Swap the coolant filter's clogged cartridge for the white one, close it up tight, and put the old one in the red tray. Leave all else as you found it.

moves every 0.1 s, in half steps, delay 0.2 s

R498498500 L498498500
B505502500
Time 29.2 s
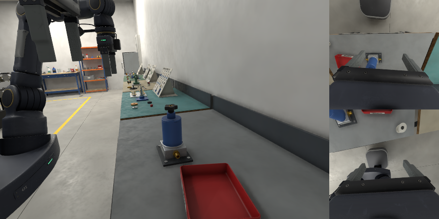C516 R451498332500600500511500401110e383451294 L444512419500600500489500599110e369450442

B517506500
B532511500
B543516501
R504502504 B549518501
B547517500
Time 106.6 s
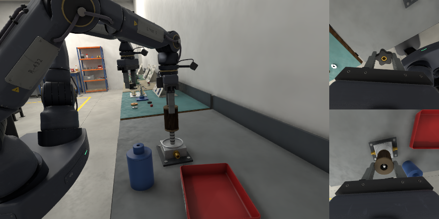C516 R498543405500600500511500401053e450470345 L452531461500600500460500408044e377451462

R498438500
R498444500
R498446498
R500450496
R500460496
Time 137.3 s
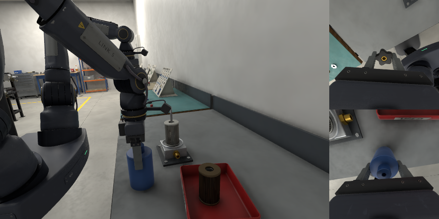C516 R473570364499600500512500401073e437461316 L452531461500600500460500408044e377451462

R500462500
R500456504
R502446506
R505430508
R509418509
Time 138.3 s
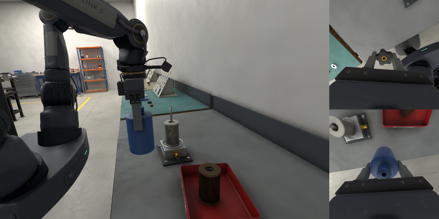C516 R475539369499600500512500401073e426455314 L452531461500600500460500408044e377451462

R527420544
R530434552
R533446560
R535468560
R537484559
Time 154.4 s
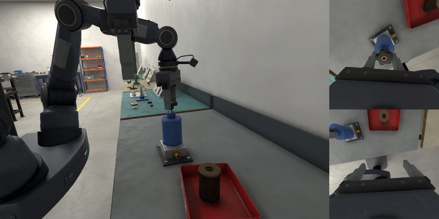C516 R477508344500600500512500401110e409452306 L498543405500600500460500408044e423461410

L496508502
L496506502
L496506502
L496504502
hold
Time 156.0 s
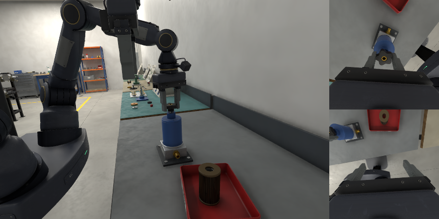C516 R477508344500600500512500401110e409452306 L498545405500600500410500457044e425460417

L496502502500604500500
L496502502500606500500
L496502502500606500500
L496502502500604500500
L496502502500604500500
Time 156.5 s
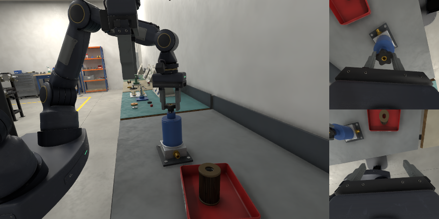C516 R478508344500600500512500401110e409452306 L498545405500600500412500547044e427460425

L498502502500604500500
L498502502500606500500
L498504500500608500500
L498504500500604500500
L498504500500606500500
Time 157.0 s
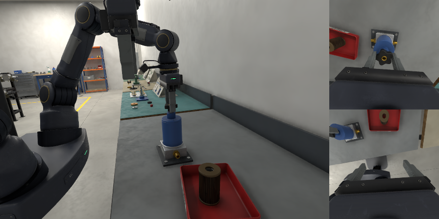C516 R477508344500600500512500401110e409452306 L498545405500600500486500599044e429461432

L498502500500604500500
L498502500500606500500
L498502500500606500500
L498502500500606500500
L498502498500604500500
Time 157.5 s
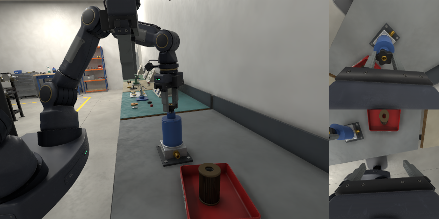C516 R478508344500600500512500401110e409452306 L498545405500600500571500571044e431463439

L498500498500606500500
L498500498500604500500
L498500500500606500500
L498500498500606500500
L498500498500604500500
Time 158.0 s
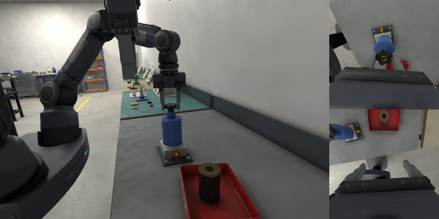C516 R478508344500600500512500401110e409452306 L498545405500600500599500485044e433465444

L498502498500602500500
L498502498500604500500
L496502498500602500500
L496500498500600500500
L496500498500596500500
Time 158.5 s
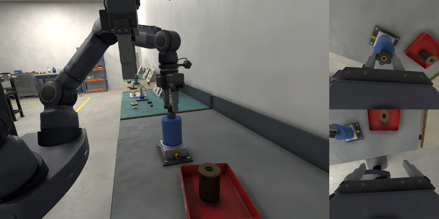C516 R477508344500600500512500401110e409452306 L498545405500600500538500407044e437469450

L496500500500582500500
L496500500500562500500
L496500500500544500500
L496500500500526500500
hold
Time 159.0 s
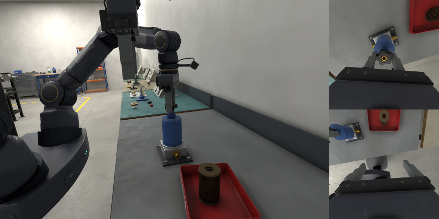C516 R478508344500600500512500401110e409452306 L498545405500600500471500404044e438472453

hold
L496502500500498500520
hold
hold
hold
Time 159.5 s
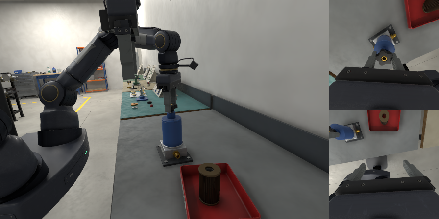C516 R477508344500600500512500401110e409452306 L498545405500600500460500408044e438472454

hold
hold
L498498502500498500500
L498498500500484500500
L498498500500468500500
L498498500500446500500
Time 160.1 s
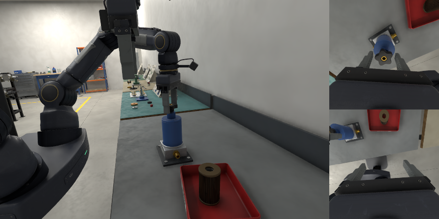C516 R477508344500600500512500401110e409452306 L498546405500600500462500408064e438472454

L498500500500430500500
L498498500500412500500
L498498500500402500500
L498498500500394498500
L498498500500394500500
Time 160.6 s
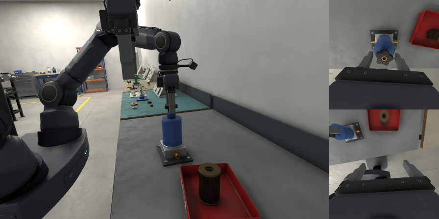C516 R477508344500600500512500401110e409452306 L498546405499600500531500405064e437469450

L498498500500394500500
L498498500500392500500
L498498502502390500500
L498498502500390500500
L498498500500392500500
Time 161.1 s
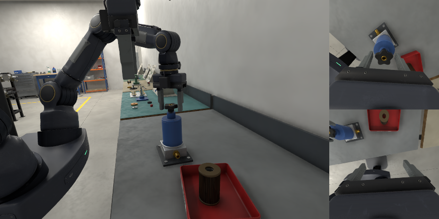C516 R478508344500600500512500401110e409452306 L498546405500600500592500462064e434466446

L498498500500394500500
L498498500500394500500
L498498500500390500500
L496498502500394500500
L498498502500392500500
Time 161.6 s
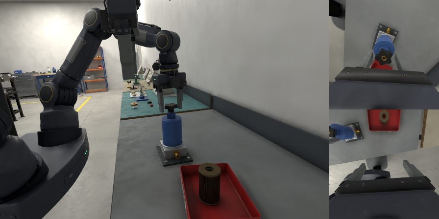C516 R477508344500600500512500401110e409452306 L498545405500600500584500555064e432463440

L496498500500394500500
L496498500500392500500
L496498500500392500500
L498498500500392500500
L500500500500394500500
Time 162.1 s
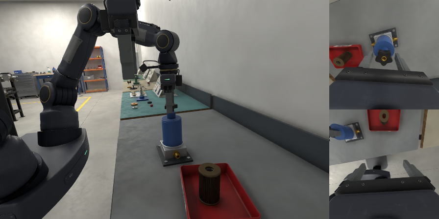C516 R477508344500600500512500401110e409452306 L498545405500600500501500600064e429461434

L500498500500394500500
L498498500500392500500
L496498500500390500500
L496500500500392500500
L498498500500392500500
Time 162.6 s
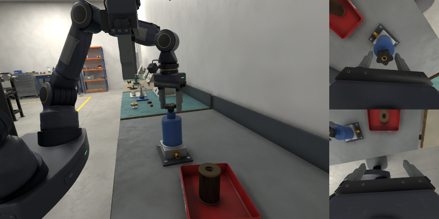C516 R478508344500600500512500401110e409452306 L498545405500600500418500558064e427460427

L498498502500392500500
L498498502500392500500
L496500502500394500500
L498498500500394500500
L498498500500404500500
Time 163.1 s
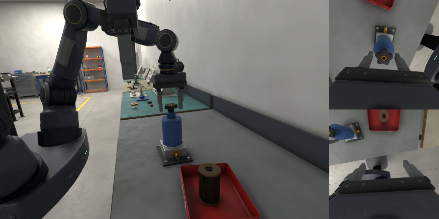C516 R477508344500600500512500401110e409452306 L498545405500600500406500465064e425460419

L498498500500418500500
L498498500500436500500
L498500500500454500500
L498500502502476500500
hold
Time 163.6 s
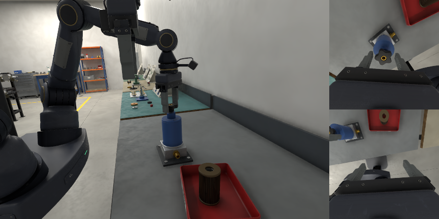C516 R477508344500600500512500401110e409452306 L498545405500600499455499411064e424461412

L498498502500500500500
L498498500500500500460
L498498500500500500460
L496498500500500500460
hold
L498498502500500500460
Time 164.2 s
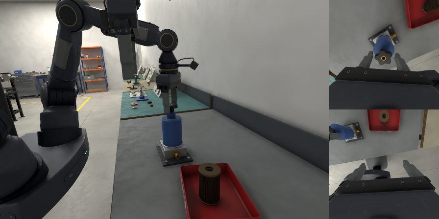C516 R478508344500600500512500401110e409452306 L498545405500600500461500408063e424461410

L498498498498500500460
L498498498498500500490
L498498498500500500490
L498498500500500500490
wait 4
L498500498498516500500
L498500498498534500500
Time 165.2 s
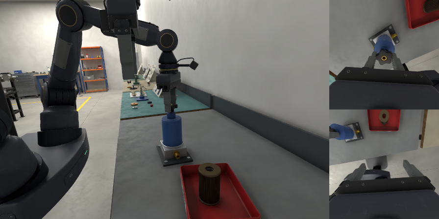C516 R477508344500600500512500401110e409452306 L498545405500600500461500408044e424461410

L498500498500554500500
L498500500498572500500
L498500500498590500500
L496500500498602500500
L496500500498608500500
